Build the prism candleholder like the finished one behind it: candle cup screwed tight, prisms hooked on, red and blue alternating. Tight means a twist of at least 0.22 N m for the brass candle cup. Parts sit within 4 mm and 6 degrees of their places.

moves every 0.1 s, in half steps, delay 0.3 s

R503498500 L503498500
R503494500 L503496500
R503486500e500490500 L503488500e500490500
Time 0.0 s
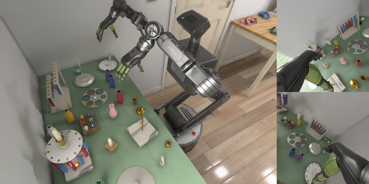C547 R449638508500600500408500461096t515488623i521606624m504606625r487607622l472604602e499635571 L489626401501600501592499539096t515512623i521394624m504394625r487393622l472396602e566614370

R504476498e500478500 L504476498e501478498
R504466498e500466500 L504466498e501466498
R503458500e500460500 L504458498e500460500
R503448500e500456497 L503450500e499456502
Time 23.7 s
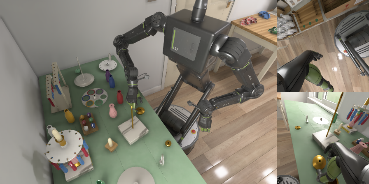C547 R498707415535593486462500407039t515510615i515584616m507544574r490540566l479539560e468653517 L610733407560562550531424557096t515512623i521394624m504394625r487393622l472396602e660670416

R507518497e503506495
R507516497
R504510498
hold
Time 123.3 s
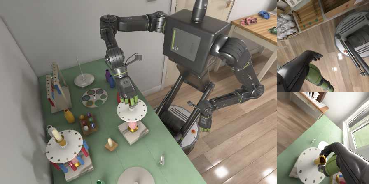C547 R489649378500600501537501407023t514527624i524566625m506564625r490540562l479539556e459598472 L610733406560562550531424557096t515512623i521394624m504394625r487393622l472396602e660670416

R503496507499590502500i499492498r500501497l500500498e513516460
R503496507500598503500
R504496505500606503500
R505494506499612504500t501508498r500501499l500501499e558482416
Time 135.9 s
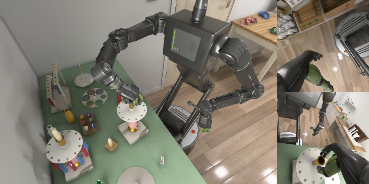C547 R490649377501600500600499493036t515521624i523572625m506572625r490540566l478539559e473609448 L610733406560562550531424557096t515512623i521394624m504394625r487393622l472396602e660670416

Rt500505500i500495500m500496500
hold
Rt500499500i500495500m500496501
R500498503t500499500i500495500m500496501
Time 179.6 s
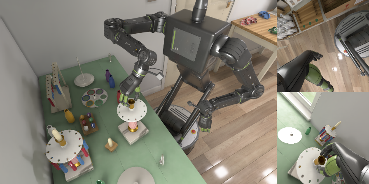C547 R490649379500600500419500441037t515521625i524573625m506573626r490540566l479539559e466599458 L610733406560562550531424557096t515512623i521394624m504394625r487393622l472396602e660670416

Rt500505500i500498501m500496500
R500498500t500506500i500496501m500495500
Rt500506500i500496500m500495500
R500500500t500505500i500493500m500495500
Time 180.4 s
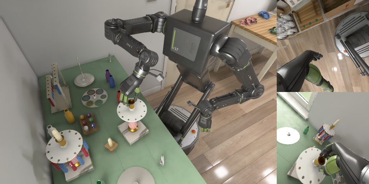C547 R490649379500600500418500443027t514525625i524568626m506567626r490540566l479539559e467599456 L610733406560562550531424557096t515512623i521394624m504394625r487393622l472396602e660670416

R500498503500470500500i497482493r500500497
R499496502500470500500i497480493m499483492r500500497l501500497
R500496500498470499500t502536484r500500497
R500496500498478499500t500536484l500500498
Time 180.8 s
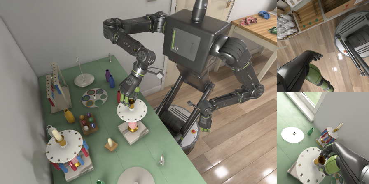C547 R490649379500600500428500430023t517528624i524567625m506566625r490540563l479539557e465600459 L610733406560562550531424557096t515512623i521394624m504394625r487393622l472396602e660670416

Rt498536484m501485494r500501497l500500498
hold
hold
R501496498500490500500t496536483r500501498l500501498
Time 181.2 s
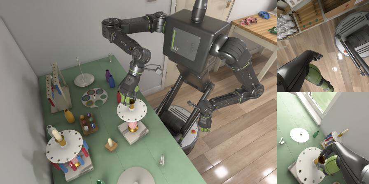C547 R489649379500600500442500419022t520529624i523568625m504564624r490540560l479539554e463601464 L610733406560562550531424557096t515512623i521394624m504394625r487393622l472396602e660670416

R501496498500480500500e495496511
R502496501500476500500
R500496500500478500500t497536484r499501499l500501499
R500496500498486499500
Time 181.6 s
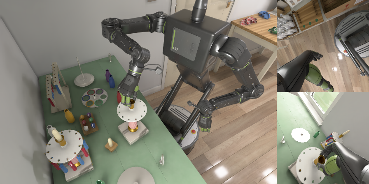C547 R489649379500600500446500416022t519529624i524567625m506564625r490541557l479540552e462601464 L610733406560562550531424557096t515512623i521394624m504394625r487393622l472396602e660670416

hold
hold
R500496500501476498500
R500498500501450498500t497536484m500484493r500501499l500501500e489502526
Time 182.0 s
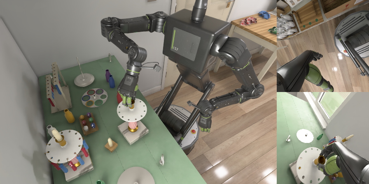C547 R489649379500600500457500410022t517528624i524567625m506565625r490542556l478541551e461601467 L610733406560562550531424557096t515512623i521394624m504394625r487393622l472396602e660670416

R500498500500432500500
R499498502500424500500e490510520
R499498502501418498500
R497498500500418497500
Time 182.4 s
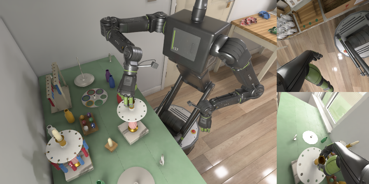C547 R489649379500600500480500402023t515528624i524567625m506565625r490543556l478542551e460602470 L610733406560562550531424557096t515512623i521394624m504394625r487393622l472396602e660671416

R497498500500418497500t503536484i497482494m499482492
R498496499501412498500e514526463
R498496499501406498500
R500496497501402498500t505536484
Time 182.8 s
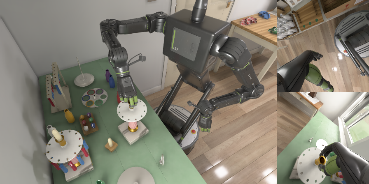C547 R489649379500600500539500408023t511529624i524566625m507566625r490543556l478542551e458606472 L610733406560562550531424557096t515512623i521394624m504394625r487393622l472396602e660670416

R500496497501394498500e557500410
R501496498501398498500
R503494500500418500500
R503494500500446500500
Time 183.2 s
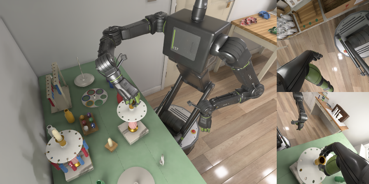C547 R489649378500600500589500455022t513529624i524566625m506566625r490543556l478542551e464612461 L610733406560562550531424557096t515512623i521394624m504394625r487393622l472396602e660670416

R502494501500472500500
hold
hold
Rt502531488i497484495m499485494
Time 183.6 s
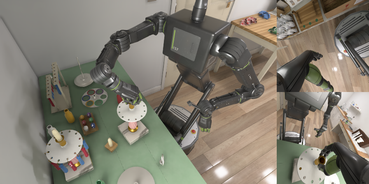C547 R489649378500600499600500506023t514529624i525567625m506566625r490543556l478542551e476610445 L610733406560562550531424557096t515512623i521394624m504394625r487393622l472396602e660670416

Rt501514496i499493498m500493498
Rt500499500i500501500m500501500
Rt500497500i500503500m501503500
Rt499496500i500504500m500504500
Rt500493500i499506500m500507500r500499504l501498502
Rm500504500l500499503
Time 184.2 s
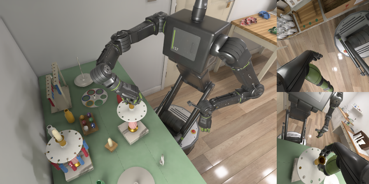C547 R489649378500600499600500508025t515527624i525568626m506567626r490543556l478542551e477610444 L610733406560562550531424557096t515512623i521394624m504394625r487393622l472396602e660670416

Rt501497500i499501500r500498507l501498506
Rm500499500l500499504
R499506504t500501500r500500504
R500518503t500501500r500500502l500500502
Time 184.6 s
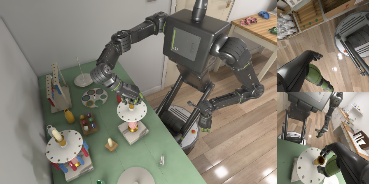C547 R489649377500600499600500508038t514521624i524574626m506573625r490542558l478541553e477609444 L610733406560562550531424557096t515512623i521394624m504394625r487393622l472396602e660670416

R500528503r500500502
R500534503l501500502
R499532504r500500502
R499526504500500500500r500499501
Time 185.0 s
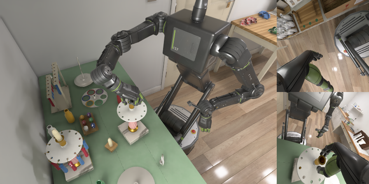C547 R489651378500600500600500508037t515521624i524573626m506572625r490541564l478540557e477610444 L610733406560562550531424557096t515512623i521394624m504394625r487393622l472396602e660670416

R499518504l500500501
R500510503
R500504503
hold
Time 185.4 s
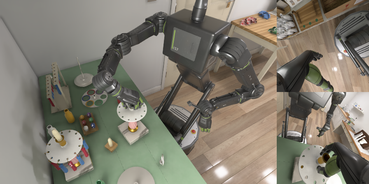C547 R489658378500600500600500508037t515521624i524573626m506572625r490541566l479539559e477614444 L610733406560562550531424557096t515512623i521394624m504394625r487393622l472396602e660670416

hold
hold
hold
hold
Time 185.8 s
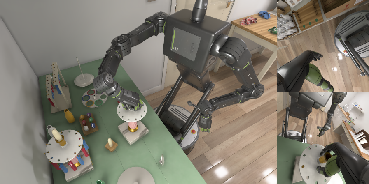C547 R489660378500600500600500508037t515521624i524573626m506572625r490540566l478539560e477615444 L610733406560562550531424557096t515512623i521394624m504394625r487393622l472396602e660670416

R499496504
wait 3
Rt500510500i500489500m500490500
Rt501507499i500496499m500497499
Rt500502500i500496500m500497500
Rt500504500i500494500m500495500
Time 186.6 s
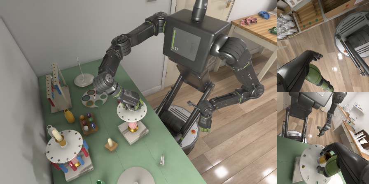C547 R489660378500600500600500508036t515521624i524573626m506572625r490540566l478539560e477615444 L610733406560562550531424557096t515512623i521394624m504394625r487393622l472396602e660670416

Rt500502500i500496500m500496500
Rt500504500i500494500m500495500
Rt500505499i499495499m500497499
Rt502520494i498488496m500491496r500501498l501500498
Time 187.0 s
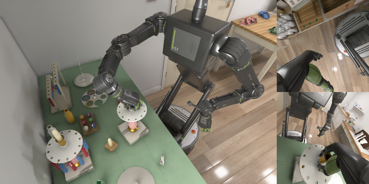C547 R489660378500600500600500508022t515528624i524565626m506565626r490540566l478539560e477615444 L610733406560562550531424557096t515512623i521394624m504394625r487393622l472396602e660670416

Rt504533486i497483493m499486493r500500497
Rt504534485i497483493m499485493l501500497
R500496503500504500500t504531487i497483494m499486494r500500497
R500496503500512500500t503522492i498486495m500490496r500500497l501500498
R499498504500518500500t503520493i498487496m500491496l500500498e481498523
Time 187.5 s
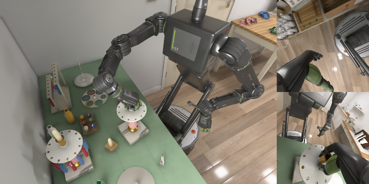C547 R489660378500600500600500508017t514530624i524562626m506562625r490540564l479540558e477615444 L610733406560562550531424557096t515512623i521394624m504394625r487393622l472396602e660670416

R499498504500522500500t503518494i498488496m500492497r500500497l500500498
R499498504500518500500t503517495i498489497m499493497l500500498
Rt503516496i498490497r500501497l500501498
R500498503t503515496m499494498l500501498
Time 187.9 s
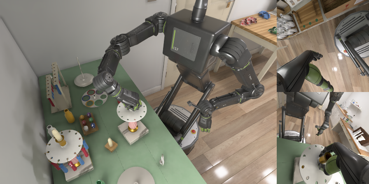C547 R489660378500600500600500500016t514531624i525562626m507562625r490540561l479540555e475615446 L610733406560562550531424557096t515512623i521394624m504394625r487393622l472396602e660670416

Rm500494498r500501498l500501498
Ri498491497r500501498l500501498
R500498503t503514496m500495498
R500498503500494500500r500501499l500501499
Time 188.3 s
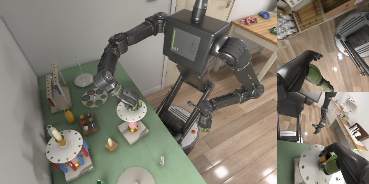C547 R489660378500600500600500492017t514530624i524562626m506562625r490541558l478540553e473616449 L610733406560562550531424557096t515512623i521394624m504394625r487393622l472396602e660670416

R500498503500492500500r499502499
hold
Rt502515495
hold
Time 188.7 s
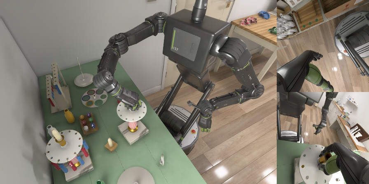C547 R489660378500600501600500495017t515530624i524563626m506562625r490542556l478542551e473616448 L610733406560562550531424557096t515512623i521394624m504394625r487393622l472396602e660670416

hold
R500498503499494502500t502517495i498489497m500493498
R500498503500488500500t502519494i498488496m500493497
hold
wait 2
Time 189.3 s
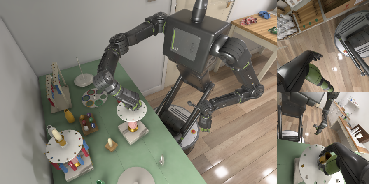C547 R489660378500600500600500498017t515530624i524563626m506562625r490543556l478542551e474615447 L610733406560562550531424557096t515512623i521394624m504394625r487393622l472396602e660670416

R499496504497496500500
R500496503499492502500
R500498503500494500500
hold
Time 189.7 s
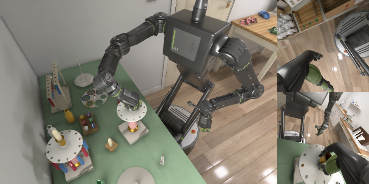C547 R489660378500600501600500501017t515530624i524562626m506561625r490543556l478542551e475615446 L610733406560562550531424557096t515512623i521394624m504394625r487393622l472396602e660670416

hold
R500498503500504500500
R500498503500508500500
hold
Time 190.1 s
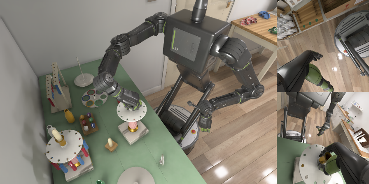C547 R489660378500600500600500505017t515530624i524562626m506561625r490543556l478542551e476615445 L610733406560562550531424557096t515512623i521394624m504394625r487393622l472396602e660670416

hold
Rt501514496i499491497m500495498
Rt500505499i500497499m500498499
Rt500499500i500501500m500501500
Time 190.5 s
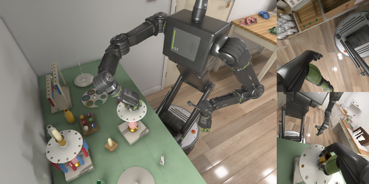C547 R489660378500600500600500502017t515530624i524562626m506561625r490543556l478542551e475615446 L610733406560562550531424557096t515512623i521394624m504394625r487393622l472396602e660670416

Rt500497500i499503500m500503500
Rt500495500i499505500m500505500
Rt500491500i500510500m500511500r500498504l501498504
Rt500494500i500508500m500508500r500499504l500499503
Rt500497500i500504499r500498507l501498506
Rl500499503
Rr500500504l500500503
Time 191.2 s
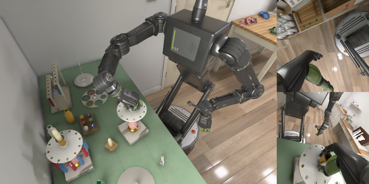C547 R489660378500600500600500501029t515524624i524568626m506567625r490542556l478541551e475615446 L610733406560562550531424557096t515512623i521394624m504394625r487393622l472396602e660670416

R499494504r500500502l500500502
R499486504r500500502
R500476503r500500502
R500468503r500500502l501500501
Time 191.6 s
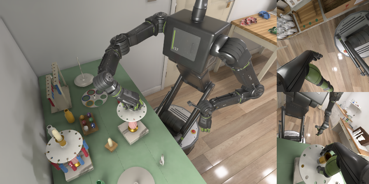C547 R489660378500600500600500502036t515521624i524572625m506572625r490541563l478540557e475615446 L610733406560562550531424557096t515512623i521394624m504394625r487393622l472396602e660670416

R499462502
R499464502
R500470503l500499501
R502480504
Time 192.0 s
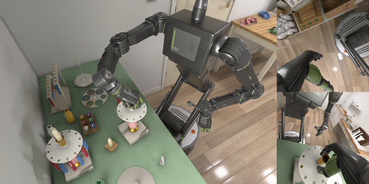C547 R489656378500600500600500501036t515521624i524572625m506572625r490541565l478540558e475613446 L610733406560562550531424557096t515512623i521394624m504394625r487393622l472396602e660670416

R500488503
hold
hold
hold
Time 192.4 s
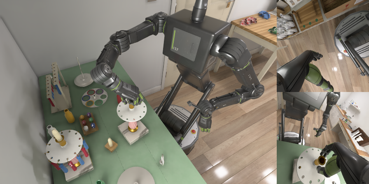C547 R489649378500600500600500501036t515521624i524572625m506572625r490541566l478539560e475610445 L610733406560562550531424557096t515512623i521394624m504394625r487393622l472396602e660670416

R500500503500494500500
R500500503500486500500
R500500503500482500500
R500500503500482500500
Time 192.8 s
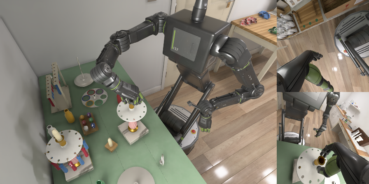C547 R489649378500600500600500502036t515521624i524572625m506572625r490541566l478539560e476610445 L610733406560562550531424557096t515512623i521394624m504394625r487393622l472396602e660670416

hold
R499498504500496500500
hold
hold
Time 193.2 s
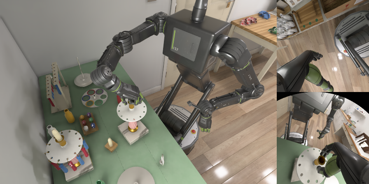C547 R489650378500600501599500514036t515521624i524572625m506572625r490541566l478539560e479610442 L610733406560562550531424557096t515512623i521394624m504394625r487393622l472396602e660670416

Rt500505500i500497500m500496500
hold
Rt500505500m500496500
Rt500504500i500497500m500496500
Rt500499500m500496500
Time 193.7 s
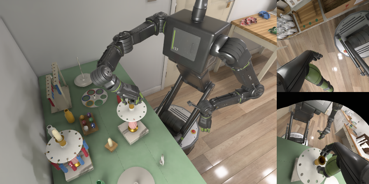C547 R489650378500600501599500515035t515522624i524572625m506572625r490541566l478539560e480609441 L610733406560562550531424557096t515512623i521394624m504394625r487393622l472396602e660670416

Ri500500501m500496501
Rt501504499m500500499
Rt501509498i499498499m500498498r500500498l501501498
R499498504499504502500t501510498m500498498r500500497
R500498503499522502500t500504499i500499499m500498499l501501497e473500525
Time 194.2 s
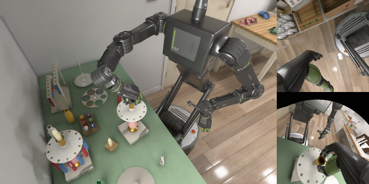C547 R489650378500600501599500515028t515524624i524569625m506566626r490541566l478539560e480609441 L610733406560562550531424557096t515512623i521394624m504394625r487393622l472396602e660670416

R500498503500544500500t500505500i500498500m500497500r500500497
R499500504500570500500t501506499i500497500r500500497l500500498
R498500506499592502500t502508499m500496499l500500498e428508591
R500498507499602502500t503509498i500497499r500500497l500500498
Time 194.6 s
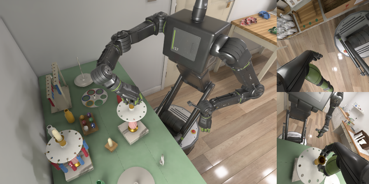C547 R489650378499600500600501504026t514527624i524569625m506567625r490541564l479540557e477610444 L610733406560562550531424557096t515512623i521394624m504394625r487393622l472396602e660670416

R500498507498602499500t503509498i499496499m500495498l501501498
R501498506497596500500t504509498i499495499r500501497l501501498e464470570
R501498506499590502500r500501497l500501498
R501498506499584502500l500500498e489446536
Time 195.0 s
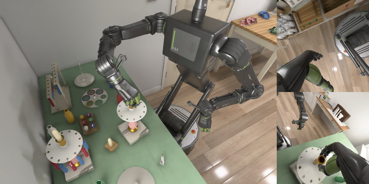C547 R489650378499600501580501440024t513528624i524568625m506566625r490541560l479540555e464611461 L610733406560562550531424557096t515512623i521394624m504394625r487393622l472396602e660671416

R502498504499582502500
R502500504499582502500t504509498r500501498l500501499e503468502
R502498504499584502500e508488486
R502498504499588502500
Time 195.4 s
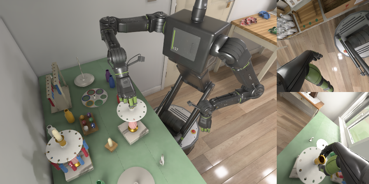C547 R489650379500600501526501403024t514529624i524569625m506566625r490541557l478541552e459603472 L610733406560562550531424557096t515512623i521394624m504394625r487393622l472396602e660670416

R503498502500594503500
R503498502500600503500
R502496501499604504500e546480425
R502496501499604504500
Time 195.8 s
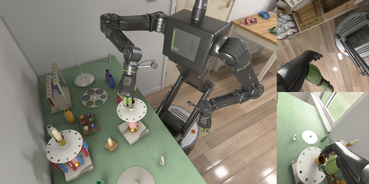C547 R489650379501600500463501407023t514529624i524569625m506566625r490542556l478542551e460598470 L609733406560562550531424557096t515512623i521394624m504394625r487393622l472396602e660671416

R503496500499604504500e563492419
R504496498500604503500t508509498m499497499r500501500e567496423
R501494498500590503500e563488437
R501492498500568503500
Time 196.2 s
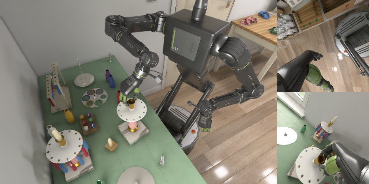C547 R489650380501600500409501459022t511529624i524568625m506564624r490542556l478542551e469594456 L610733406560562550531424557096t515512623i521394624m504394625r487393622l472396602e660670416

R500492497500540503500
R498494499502516501500m501500500
hold
Rm500498500
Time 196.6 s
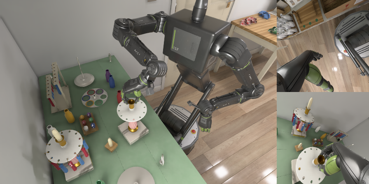C547 R490650379500600500401500516022t513528624i524568625m505564624r490543556l478542551e480593443 L610733406560562550531424557096t515512623i521394624m504394625r487393622l472396602e660670416

Rt506509498
Rt502504499i500498499m500499499
Rt500499500i500501500m500501500
Rt500497500i500503500m500503500
Rt500496500i500505500m500505500
Rt501496500
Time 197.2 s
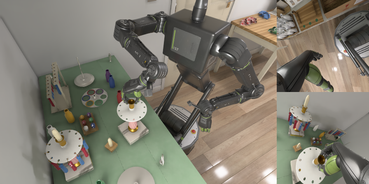C547 R490650379500600500402500519023t513528624i524569625m506564624r490543556l478542551e482594442 L610733406560562550531424557096t515512623i521394624m504394625r487393622l472396602e660670416

Ri500501500
Rt501498500m500502500r500499502l500499501
Rm500502500r500500504l501498505
R499498502500486500500t501499500m500502501r500499504l500499503e499478509
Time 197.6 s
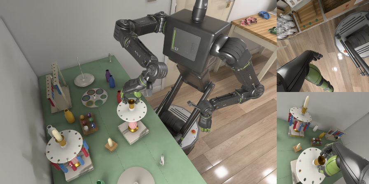C547 R490650379500600500402500519033t514523624i524573625m506569624r490543556l478542551e482594442 L610733406560562550531424557096t515512623i521394624m504394625r487393622l472396602e660670416

R498498503500466500500r500497504l501498504e490464520
R497498505500440500500r500497504l501498503
R498500506500418497500r500498504
R498498503500408497500r500500502l500500502
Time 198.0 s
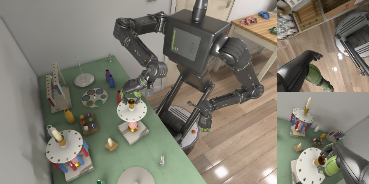C547 R490650378500600500401500512035t514522624i524572625m506572625r490542560l478540555e482592442 L610733406560562550531424557096t515512623i521394624m504394625r487393622l472396602e660670416

R498498503501406498500r500500502
R499500502501404498500l500500501
R499500502500404497500r500500502l500500501
R499498502498406499500r500501501e460520563
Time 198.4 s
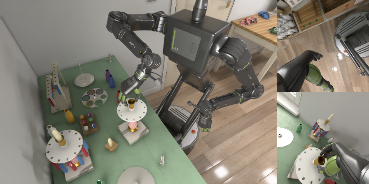C547 R489650379500600500412500452035t515522624i524572625m506572625r490540564l479538558e473588453 L610733406560562550531424557096t515512623i521394624m504394625r487393622l472396602e660670416

R499498502498408499500
R499498502500420497500
R497498500500438497500
R500498500500460500500
